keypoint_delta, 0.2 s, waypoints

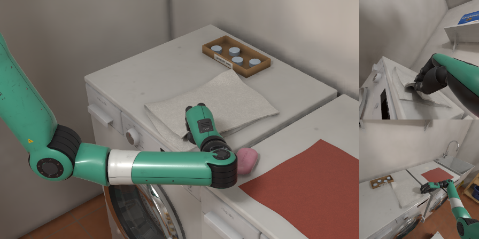R 3 902 1159, -10 71 70, -10 -71 70, 0, tips 24 47 155, 32 62 155, 6 62 153. Camera 962, -2 60 80, 100 4 0

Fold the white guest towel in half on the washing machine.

R495504497500500500500500500t501534485i496478490m500493496
